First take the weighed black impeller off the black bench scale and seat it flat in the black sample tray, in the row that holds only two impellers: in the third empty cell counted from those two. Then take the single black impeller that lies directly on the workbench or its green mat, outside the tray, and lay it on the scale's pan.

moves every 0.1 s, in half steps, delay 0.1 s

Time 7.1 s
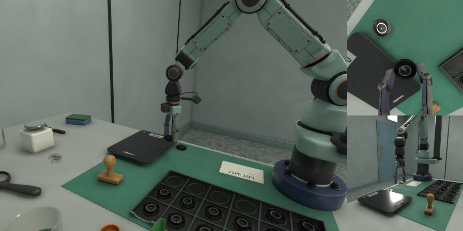C518 R504566397500600500559501419039e543469374

R550504384499466498500
R550508384499466498500
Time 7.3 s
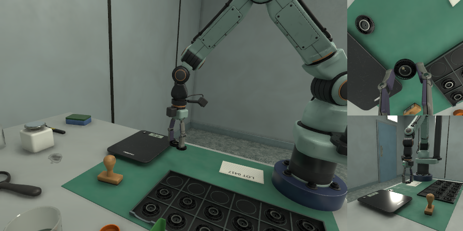C518 R508566387499600500567501426039e546465368

R550516384499464498500
R549522386500464500500
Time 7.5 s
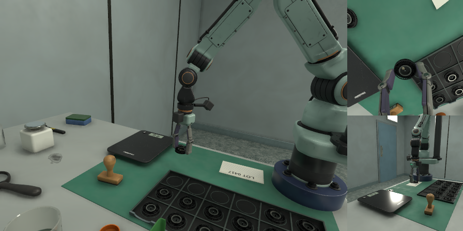C518 R513567378500600500574500433039e549462363

R544528400500466500500
R538532414500468500500
